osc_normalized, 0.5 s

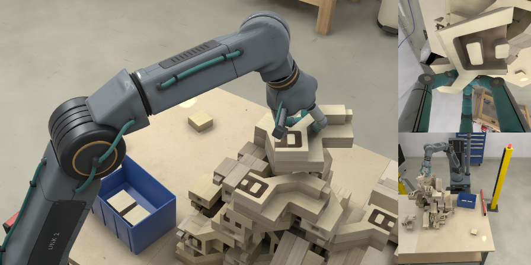R 584 -318 506, 43 -23 -88, 29 95 -10, 14, tips 0 -21 146, 6 10 142, -6 10 141. Camera -162 -584 1189, 60 42 -68, 57 -82 -1

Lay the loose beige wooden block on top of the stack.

[-0.032, -0.058, -0.014, 0.000, 0.000, 0.000, 1.00, 0.000, 0.000, 0.000, 0.000, 0.000, 0.000, 0.000, 0.000, 0.000]
